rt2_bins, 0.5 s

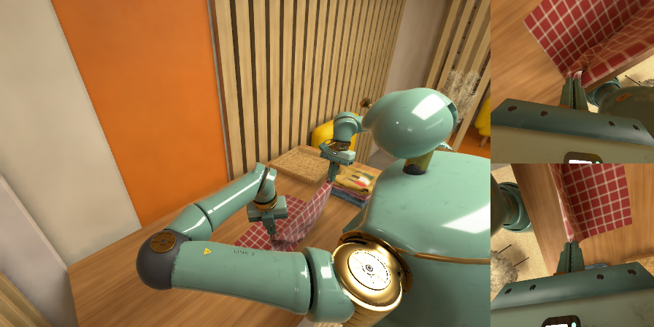R 386 -210 968, 0 21 -98, 100 0 0, 2. L 387 133 944, 0 -18 -98, -69 -72 13, 2. Base. Camera 38 505 1477, 67 -55 -50, -66 -74 -6

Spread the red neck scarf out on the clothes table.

0 163 125 101 132 141 128 255 158 130 105 137 143 195 255 128 128 128
